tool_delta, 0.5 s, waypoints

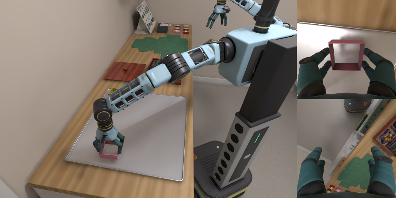R 492 428 1388, 0 100 0, -92 0 -39, 112, tips 19 -66 131, 19 66 131, -19 66 131, -19 -66 131. L -172 679 506, 0 100 0, -99 0 10, 75, tips 18 46 131, 19 -45 131, -19 -45 131, -19 46 131. Base. Camera 1589, 0 63 78, 100 0 0

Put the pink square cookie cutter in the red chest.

R500500500 L473495466500500501485t500497500i500504500m500504500r500496500 B500500500
